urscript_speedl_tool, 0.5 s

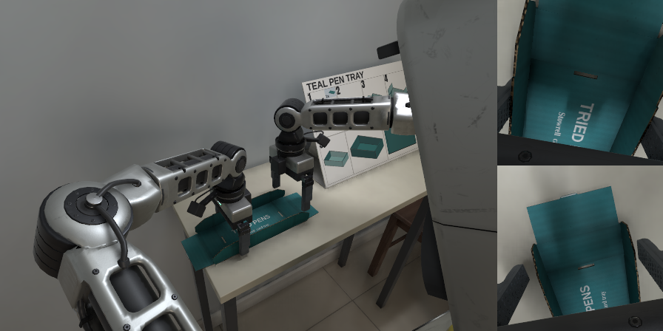R 99 478 551, 5 99 -9, 51 -11 -86, 110. L -45 517 459, 0 100 0, -51 0 86, 103. Base. Camera 529, -1 58 82, 100 1 0

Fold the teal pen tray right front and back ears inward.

speedl(in_tool([-0.001, 0.006, 0.051, 0.19, 0.00, 0.00]), a=5) # right
rq_move(1) # right
speedl(in_tool([0.000, 0.000, 0.000, 0.00, 0.00, 0.00]), a=5) # left
rq_move(24) # left
set_base([0.000, 0.000, 0.000])
